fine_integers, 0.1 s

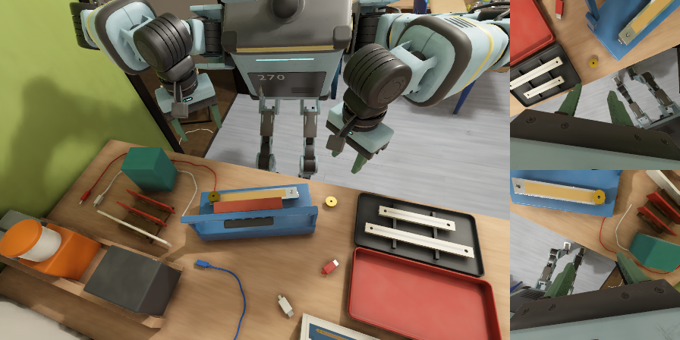R 471 -177 222, 0 0 -100, 51 -86 0, 77. L 509 163 181, 0 0 -100, -74 -68 0, 48. Camera 841 56 624, -54 -17 -82, -14 98 -11
47061,-17661,22213,-30289,-8330,73,7700,50941,16275,18074,28764,-12627,13,4790

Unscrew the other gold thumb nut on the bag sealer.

47753,-17515,22013,-30846,-5927,72,7400,50805,16243,18274,27618,-14966,12,4790
